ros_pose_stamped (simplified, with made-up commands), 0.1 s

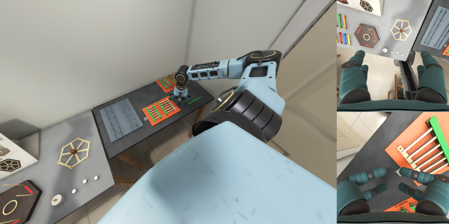R 372 -445 844, 0 0 -100, 82 57 0, 22, tips 19 -19 109, 19 19 109, -19 19 109, -19 -19 109. L 533 248 1180, 0 0 -100, 0 -100 0, 112, tips 19 66 131, 19 -66 131, -19 -66 131, -19 66 131. Base. Head -47 57. Camera 102 -52 1432, 38 -40 -84, -73 -69 0
right_pose: {position: {x: 0.3719, y: -0.4454, z: 0.8439}, orientation: {x: 0.461, y: 0.887, z: 0.001, w: 0.001}}
right_gripper: {position: 0.0216}
right_thumb: {thumb_x: 0.0186, thumb_y: -0.0189, thumb_z: 0.1091}
right_index: {index_x: 0.0186, index_y: 0.0190, index_z: 0.1088}
right_middle: {middle_x: -0.0186, middle_y: 0.0187, middle_z: 0.1092}
right_ring: {ring_x: -0.0186, ring_y: -0.0191, ring_z: 0.1090}
left_pose: {position: {x: 0.5331, y: 0.2485, z: 1.1801}, orientation: {x: 1.000, y: 0.000, z: -0.001, w: 0.000}}
left_gripper: {position: 0.1117}
left_thumb: {thumb_x: 0.0186, thumb_y: 0.0661, thumb_z: 0.1310}
left_index: {index_x: 0.0186, index_y: -0.0661, index_z: 0.1310}
left_middle: {middle_x: -0.0186, middle_y: -0.0661, middle_z: 0.1310}
left_ring: {ring_x: -0.0186, ring_y: 0.0661, ring_z: 0.1310}
base: {forward: 0.0000, left: 0.0000, turn_left: 0.000}
head: {pan: -0.814, tilt: 0.987}

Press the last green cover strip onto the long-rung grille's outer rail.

right_pose: {position: {x: 0.3428, y: -0.5020, z: 0.8455}, orientation: {x: 0.629, y: 0.778, z: 0.001, w: 0.001}}
right_gripper: {position: 0.0217}
right_thumb: {thumb_x: 0.0186, thumb_y: -0.0185, thumb_z: 0.1090}
right_index: {index_x: 0.0186, index_y: 0.0184, index_z: 0.1089}
right_middle: {middle_x: -0.0186, middle_y: 0.0185, middle_z: 0.1091}
right_ring: {ring_x: -0.0186, ring_y: -0.0184, ring_z: 0.1089}
left_pose: {position: {x: 0.5330, y: 0.2488, z: 1.1801}, orientation: {x: 1.000, y: 0.000, z: -0.001, w: 0.000}}
base: {forward: 0.0001, left: 0.0000, turn_left: 0.000}
head: {pan: -0.813, tilt: 0.987}
